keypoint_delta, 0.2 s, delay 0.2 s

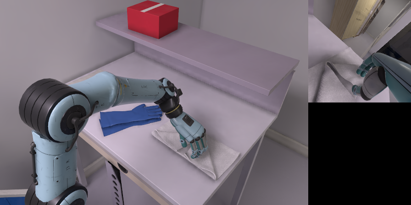R 146 738 673, 3 100 -1, 85 -3 -53, 37, tips 18 28 148, 25 83 149, 5 83 149, -15 84 145, -33 85 130. Camera 788, 0 61 79, 100 0 0

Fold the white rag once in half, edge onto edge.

R501511500504499496496499499t500500500i500500500m500499500r500499500l500499500
